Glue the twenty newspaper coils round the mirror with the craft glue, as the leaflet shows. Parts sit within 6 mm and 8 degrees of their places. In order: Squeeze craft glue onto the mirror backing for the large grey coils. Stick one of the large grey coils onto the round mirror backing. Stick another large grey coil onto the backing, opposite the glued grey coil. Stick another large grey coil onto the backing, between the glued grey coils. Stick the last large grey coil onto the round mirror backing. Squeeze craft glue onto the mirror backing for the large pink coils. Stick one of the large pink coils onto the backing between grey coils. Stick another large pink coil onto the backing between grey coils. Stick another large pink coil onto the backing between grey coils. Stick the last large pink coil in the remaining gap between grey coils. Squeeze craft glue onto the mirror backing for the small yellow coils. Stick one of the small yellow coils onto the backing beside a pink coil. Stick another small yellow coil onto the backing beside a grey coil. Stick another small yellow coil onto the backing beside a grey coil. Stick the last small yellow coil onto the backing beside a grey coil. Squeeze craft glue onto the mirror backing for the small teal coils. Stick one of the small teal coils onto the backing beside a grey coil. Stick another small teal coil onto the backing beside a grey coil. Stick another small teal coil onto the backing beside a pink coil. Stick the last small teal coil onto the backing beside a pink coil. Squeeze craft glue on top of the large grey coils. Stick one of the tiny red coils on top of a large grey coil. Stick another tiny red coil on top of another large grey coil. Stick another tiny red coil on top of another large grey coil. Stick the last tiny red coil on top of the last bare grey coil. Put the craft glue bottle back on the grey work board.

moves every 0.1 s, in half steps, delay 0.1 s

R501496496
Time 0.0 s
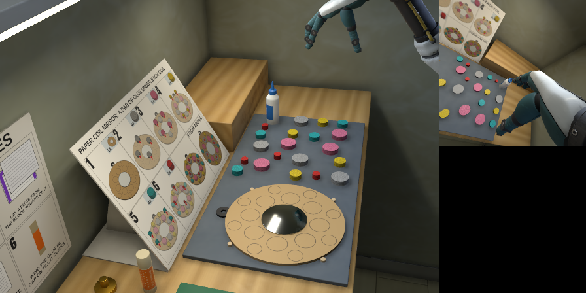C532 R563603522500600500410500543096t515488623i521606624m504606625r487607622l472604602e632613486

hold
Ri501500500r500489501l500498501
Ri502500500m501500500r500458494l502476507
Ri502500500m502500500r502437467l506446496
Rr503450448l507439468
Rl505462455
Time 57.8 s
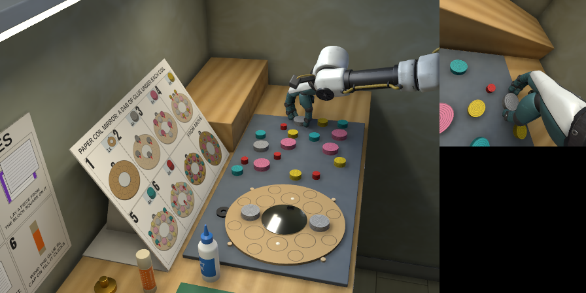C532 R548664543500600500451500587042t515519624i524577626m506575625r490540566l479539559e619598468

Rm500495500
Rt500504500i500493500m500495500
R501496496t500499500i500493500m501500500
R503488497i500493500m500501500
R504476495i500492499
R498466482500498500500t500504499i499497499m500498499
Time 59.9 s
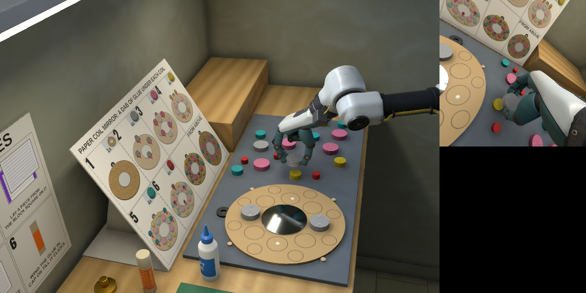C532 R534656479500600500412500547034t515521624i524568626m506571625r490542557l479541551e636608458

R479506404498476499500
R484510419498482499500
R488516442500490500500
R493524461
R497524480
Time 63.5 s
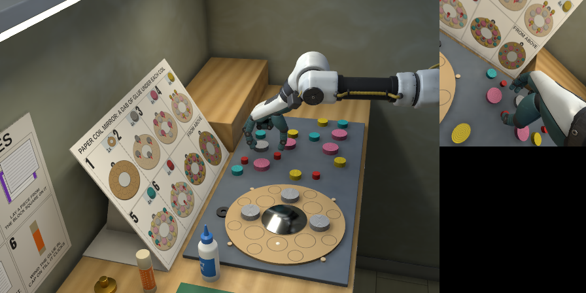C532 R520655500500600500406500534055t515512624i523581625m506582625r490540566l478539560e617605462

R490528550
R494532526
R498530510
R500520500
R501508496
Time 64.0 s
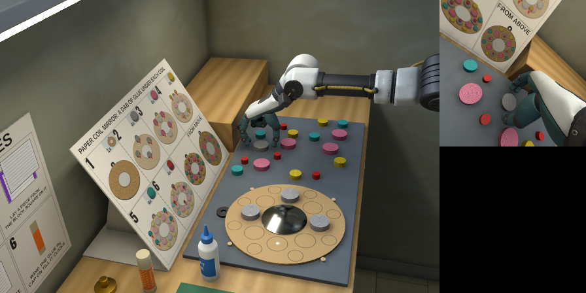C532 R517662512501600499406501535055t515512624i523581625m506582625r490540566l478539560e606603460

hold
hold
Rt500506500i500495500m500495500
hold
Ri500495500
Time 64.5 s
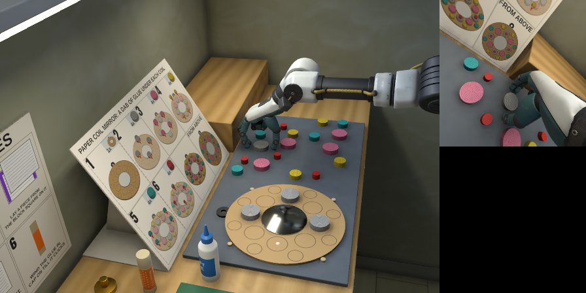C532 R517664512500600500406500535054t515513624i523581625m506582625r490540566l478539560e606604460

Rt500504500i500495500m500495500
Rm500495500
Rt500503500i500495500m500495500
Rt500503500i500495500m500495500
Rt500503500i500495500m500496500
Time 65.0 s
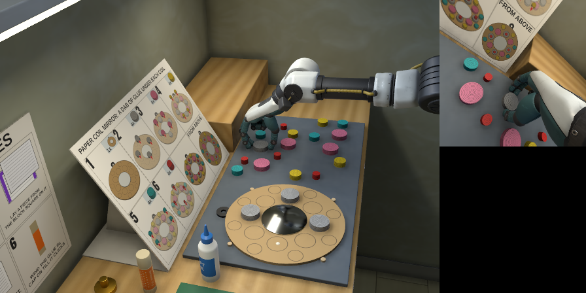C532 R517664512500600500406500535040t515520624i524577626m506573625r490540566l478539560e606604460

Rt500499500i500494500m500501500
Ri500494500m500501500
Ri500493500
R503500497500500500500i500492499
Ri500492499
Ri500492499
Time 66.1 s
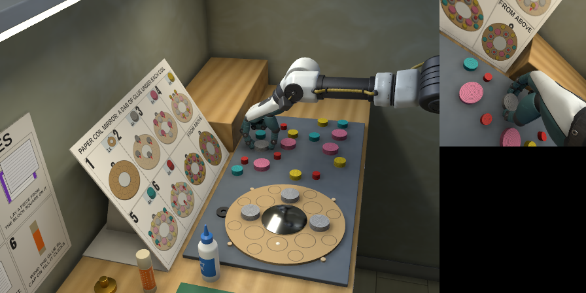C532 R517662512500600500406500535035t515520624i524568625m506571625r490540565l479539558e607603460

R499464470500496500500t501508499r500500497l501500497
R501472447500488500500r500500497l501501497
R500480427500480500500
R502488411500474500500r500500497l500500498
R502490400500472500500t500509499r500501497l500500498
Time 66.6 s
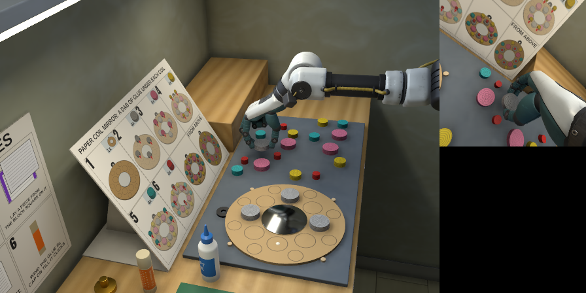C532 R517657502500600500404500527034t515520624i524568626m506571625r490540561l480540554e612604461

R503490392500470500500t501510498i499494498m500496499
R502490387500468500500t501511498i499493499r500501498l500501498
R502492389498468499500r500501498
R501496391498468499500l500501499
R501496391498468499500r500501499
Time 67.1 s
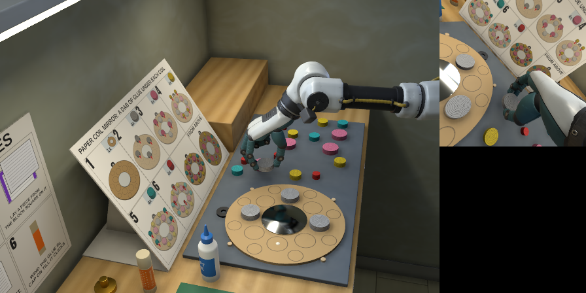C532 R518656473500600500400500499034t515521624i524568626m506571625r490542557l479540551e619611455

R501496391500468500500t501509498i500494498r499501499l500501499
R501498391500468500500t500508498i500495498m500497499
R502500389498468499500t500507499r500501499
R502502389498468499500i499496499r500501500
R501502391498468499500t501508499l500500501
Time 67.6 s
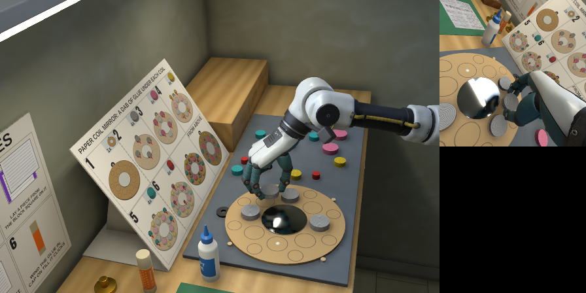C532 R518656450500600500403500475034t514520624i524568625m506570625r490543556l478541551e618618444

R501504397500468500500
R500504404500472500500
R502508415500478500500
R502510426500484500500
R501516447
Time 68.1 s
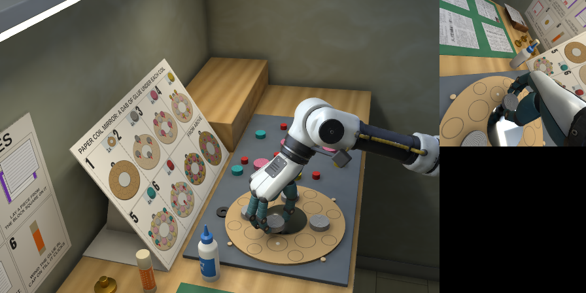C532 R518658427500600500411500453034t514520624i524568625m506570625r490543556l478542551e614625426

R501522464498496499500
R502522484
R503518493
R501510498
hold
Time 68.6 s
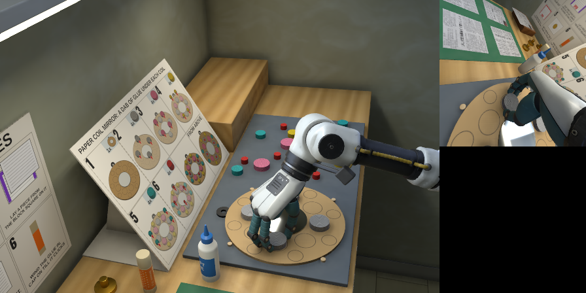C532 R518662421500600500413500451034t514520624i524568625m506570625r490543556l478542551e614626418

Rt502510498i499495499
Rt502511498m500496499
Rt502512498i499494499
Rl500500499
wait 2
Rt501506499i500497499m500498499
Rt500501500i500500499m500499500l500500501
Rt500498500i500502500m500502500
Rt500496500i500504500m500504500
Rt500495500i500504500m500505500
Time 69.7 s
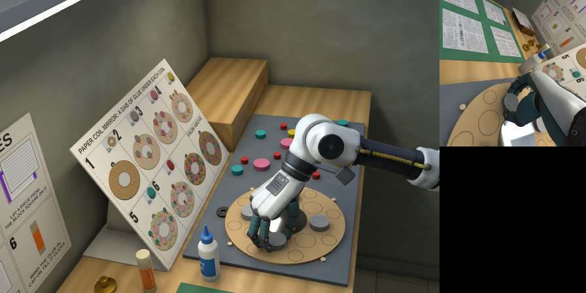C532 R518662421500600500413500451036t514519624i524569625m506571625r490543556l477541551e614626417

hold
Rt500495500i500504500
Rt500494501i500503501
R503496499t500493501i500503501m500502500
R502484501t500493501i500503501
R496470509502498501500
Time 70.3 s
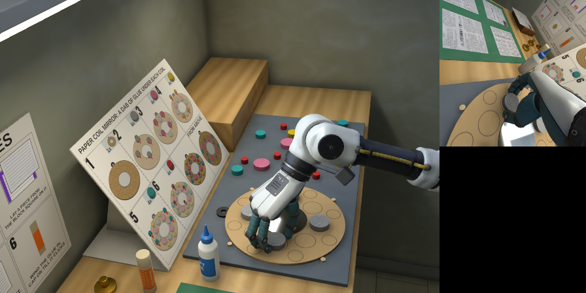C532 R518662420500600499413500451046t514514624i524573625m506576625r490543556l477542551e614626418

R487460527502490501500t500503500i500503500r500499502l501500501
R478466547500482500500t501500500i500507500m500505501r500498506l501497503
R464478567500474500500r500499503l501499503
R457490578500472500500r500497504l501499505
R457498580500472500500r500498504l501500504
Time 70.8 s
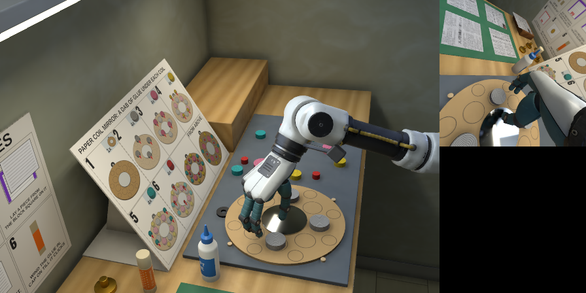C532 R514656429500600500419500442053t515513624i524580626m506580625r490541561l478539554e608623429

R464508567500476500500l500499504
R473520548500482500500l500500502
R486528527500488500500r500501502l500500502
R496528511
R501518503
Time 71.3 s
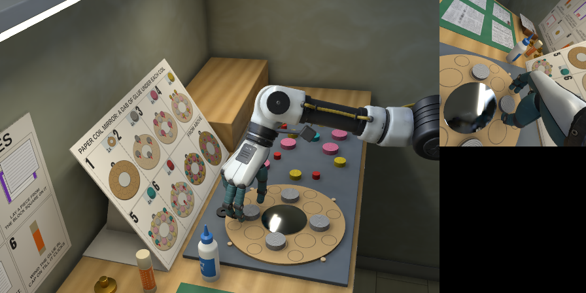C532 R506661444501600500431500428055t515512624i524582626m506581625r490540565l478539559e595614438

R503508497
hold
hold
Rt500505500i500495500m500495500
hold
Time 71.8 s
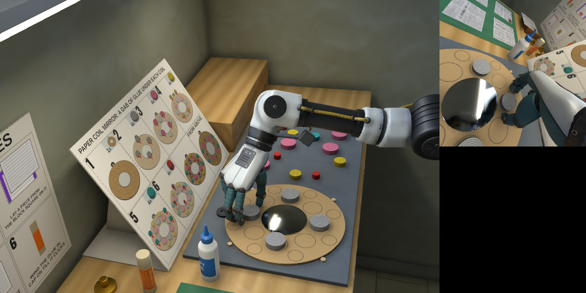C532 R506662444500600500431500427055t515512624i524581626m506581625r490540566l479539560e595614438

Rt500505500i500495500m500495500
Rt500504500i500495500m500495500
Rt500504500i500494500m500495500
Rt500504500m500495500
Rt500504500i500494500m500495500
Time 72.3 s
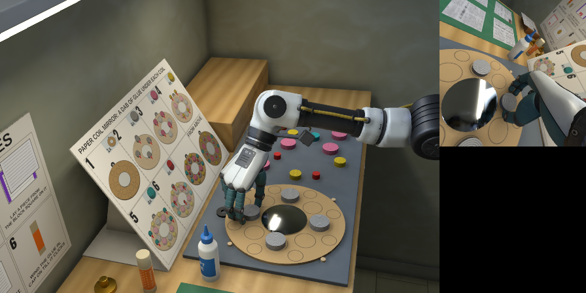C532 R506662444500600500431500427042t515517625i524576626m506572625r490540566l479539560e595614438

Rt500499500i499493500m500495500
Rt500499500i499493500m500495500
Ri499492499m500495500
R504502500i500492499m500495500
Ri500492499m500500499
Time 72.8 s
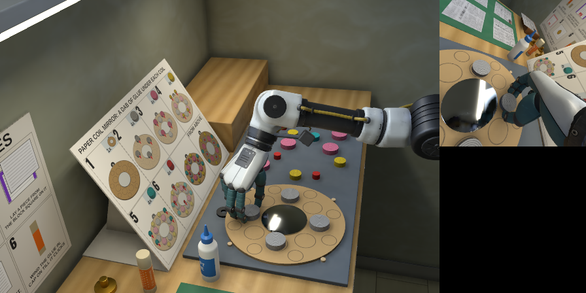C532 R506662444500600499431500427036t515516625i524568626m506566626r490540566l479539560e595614438

R506502500t500504500i500499500m500498500
R507502503t500508499i499497499m500497499r500500499l500500499
Rt500512498i499495498m500494498r500500497l501500497
R507502503t501512498i499493498m500493497
R507502503i499492498r500500497l501501497
Rm499492497r500500497l501500497
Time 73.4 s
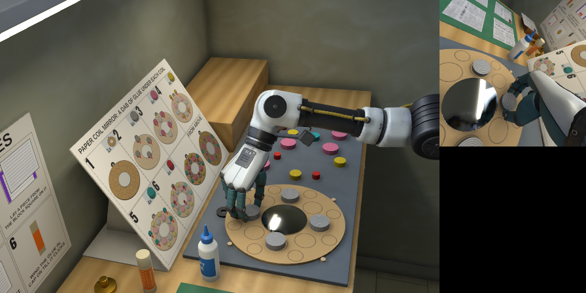C532 R506662444500600500431500427034t515519624i524569625m507566625r490540563l479539557e595614438

hold
Rr500500497l500500498
hold
Rt500505499i500496499m500496499r500500499
Rt500499500i500499500m501500500r500500501l500500501
Rt500498500i500502500m500502500
Rt500496500i500504500m500504500r500500501
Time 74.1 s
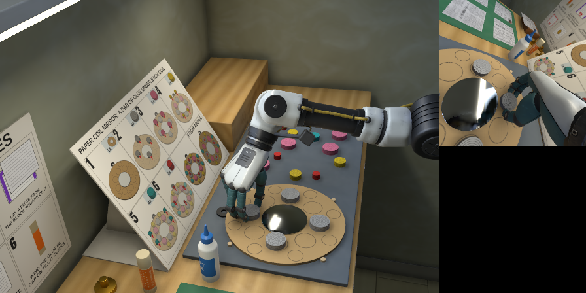C532 R506662444500600500431500427035t515518624i524569626m506567625r490540560l479540554e595614438

Rt500491500i500512500m500513500r500500502l501500501
Rt500490500i499512500m500515500l501499502
Rt500491500i499512500m500514500r500500502l500499503
Rt500501500m500509499r500500502
R501494496t500505500i500506500m500505500r500500502l500500502
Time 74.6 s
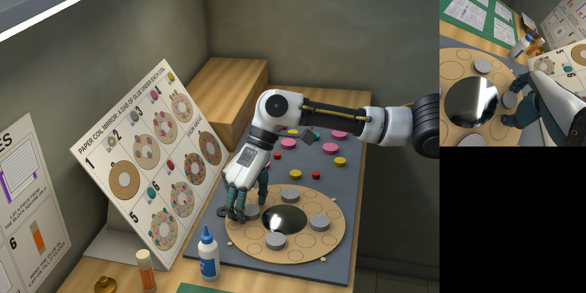C532 R507662445500600500431500427060t515508624i523582625m506584625r490540563l479539558e596614439

R501482496i500504500r500500502
R500470496497504501500t500507500i500497500m500498500
R500462496493508502500t501513499i500490500m500492500r500501499l500501499
R497462492483516500500t500510499i500492500m500494500
R492462486475522499500t500499500i500501500m500499500r500501500
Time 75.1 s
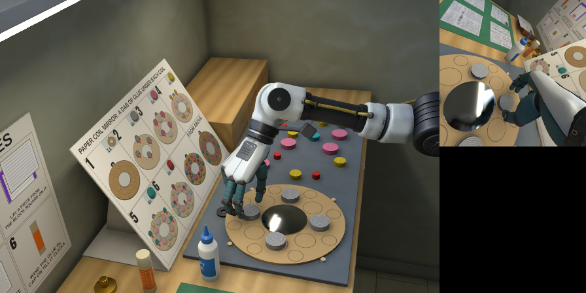C532 R506657444500600497429497430045t516520624i523579625m506581625r490540564l479539558e597614440

R489468483471526498500t499486501i500509500m500506500r500500502l500500501
R486472480469528497500t499484501i500510500m500508501
R483476477467528496500t500489500
R481480476467528496500m500502500l500499501
R482486474467526496500
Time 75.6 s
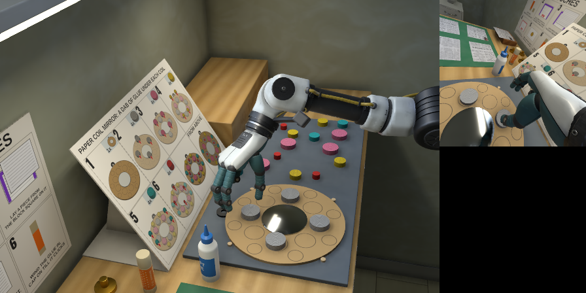C532 R502650438498595469414483452066t515507624i523588625m506588626r490541566l479539559e599613444

R482488474465526495500
R481490471465526495500
R483492472466526493500
R484496470466526493500
R484498470466526493500
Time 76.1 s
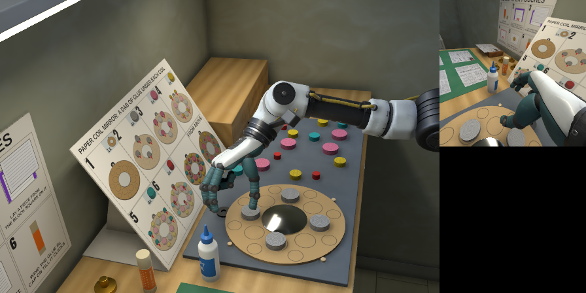C532 R497648431494583444405478478066t515506624i523588625m506587625r490541566l478539559e600614442

R484500470466524493500
R484502470464524493500
R485502471465524491500
R488504470465524491500
R488506470467522492500
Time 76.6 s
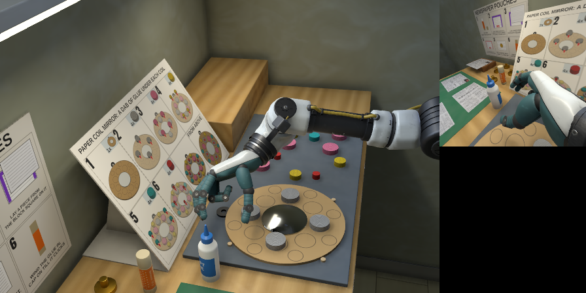C532 R493649425486566426402481502066t515506624i523588625m506587625r490541566l478539559e600616439

R488508470467522492500
R488508470465522491500
R489510468463522490500
R490510470465522491500
R492512471469520492500
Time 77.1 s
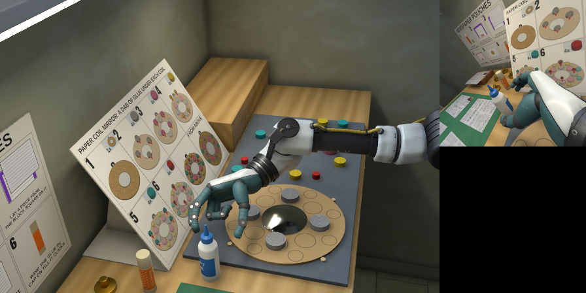C532 R489651416474541412404494526066t515506624i523588625m506587625r490541566l478539559e602619433

R492512471479514494500
R490514464
R491514462496502499500
R491510467
R493504478
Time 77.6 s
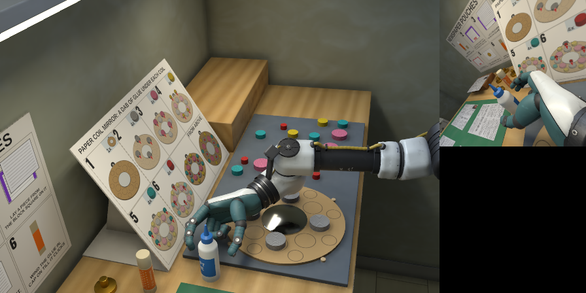C532 R486655409470532410405500532066t515506624i523588625m506587625r490541566l478539559e601621426

hold
hold
hold
Rt500506500i500495500m500495500
hold
Rt500506500i500495500m500495500
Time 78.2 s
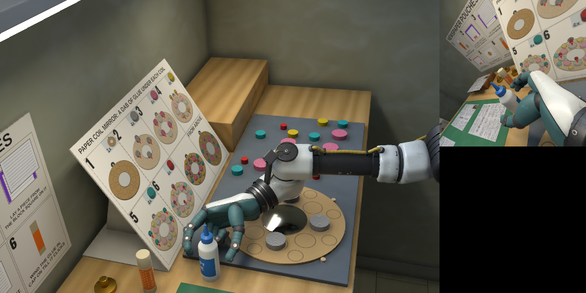C532 R486655408470532410405500532061t515509624i523585625m506585625r490541566l478539559e600621425

Rt500505500i500495500m500495500
Rt500504500i500495500m500495500
Rt500504500i500495500m500495500
Rt500504500i500495500m500495500
Rt500504500i501495500m500495500
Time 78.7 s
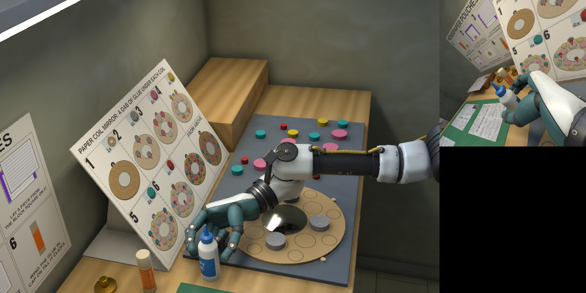C532 R486655408470532410405500532045t515517624i523577625m506576625r490541566l478539559e600621425

Rt500504500i501495500m500495500
Rt500504500i500495500m500495500
Rt500504500i500495500m500495500
Rt500504500i500495500m500495500
Rt500504500i500495500m501500500
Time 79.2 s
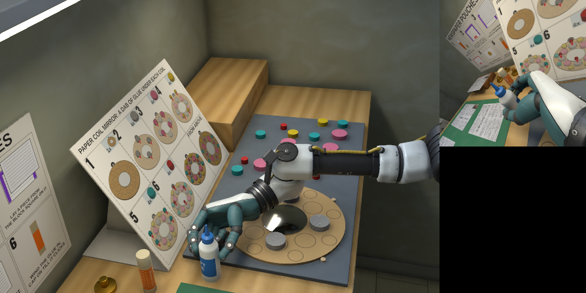C532 R486655408470532410405500532034t515521624i524570625m506570625r490541566l478539559e600621425

Rt500501500i500499500m500499500
Rt500508498i499497499m500496498r500500499l501501499
Rt501516496i499493498m500492497r500500497l501500497
Rt501521495i499490498m500490497l501500497
Rt501519495i499490497r500500497
Rt501520495m499490497r500500497l500500497
Ri498490497
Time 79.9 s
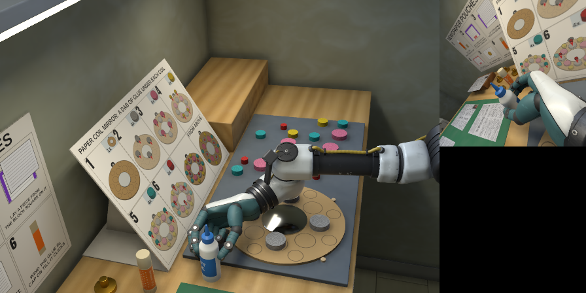C532 R486655408470532410405500532030t515523624i524568625m507568625r490541562l479539556e600621425

Rt502520495r500500497l500501498
Rr500500497l501501498
hold
Rr500501498l500501498
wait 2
Rr499501499l500501499
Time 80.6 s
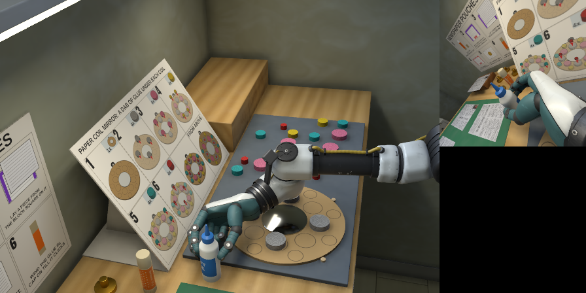C532 R486655408470532410405500532030t515523624i523568625m506568625r490542557l479541551e600621425

R503496497
R505496498
hold
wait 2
R502484501
R504472501502500501500
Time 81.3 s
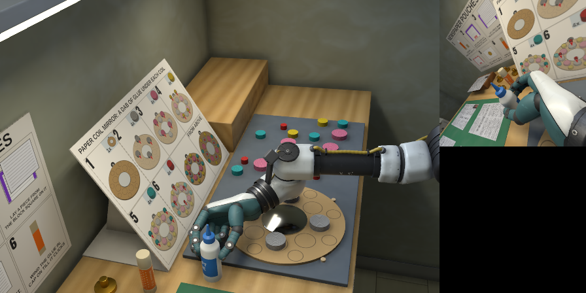C532 R486655408470532410405500532030t515523624i523568625m506568625r490542556l478542551e601621425

R504466501512496507500
R504474500523492513500
R504478500530490518500
R504480500533488519500
R503480499535488520500
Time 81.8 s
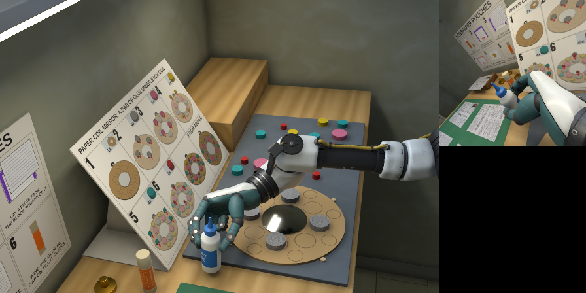C532 R487650408471543415404488527030t515523624i523568625m506568625r490542556l478542551e603622426

R502480501535488522500
R504480500535488522500
R506482502535488520500
R506482500535488520500
R506482502535488520500
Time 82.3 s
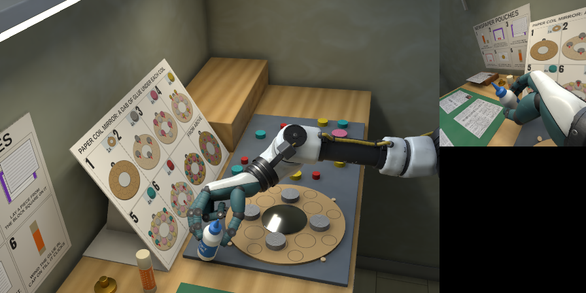C532 R488647410470562428407466510030t515523624i523568625m506568625r490542556l478542551e603622426

R506484502535486522500
R507484503535486522500
R508484501535486520500
R510484502535488520500t501520495r500501499
R510486502535488520500
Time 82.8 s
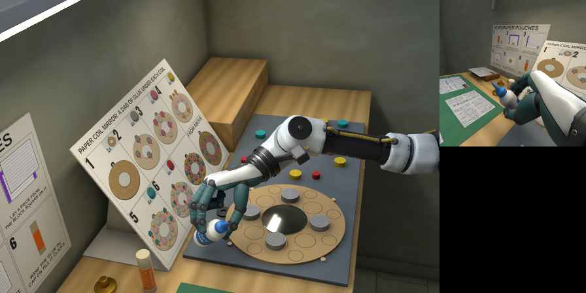C532 R489644411466574443413452489030t515523624i523568625m506568625r490542556l478542551e604622427

R510488502535486522500
R510488502535486522500
R511488504535486520500
R511488504535488520500
R511490504535486520500
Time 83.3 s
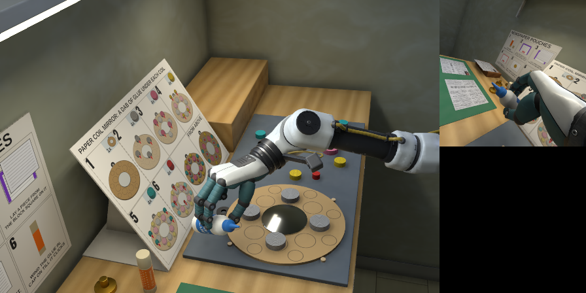C532 R491642413456582464426444462030t515523624i523568625m506568625r490543556l478542551e607623427

R512492502535486520500
R512492502535486520500
R511492504535486520500
R511494504535486520500
R511496506533486519500
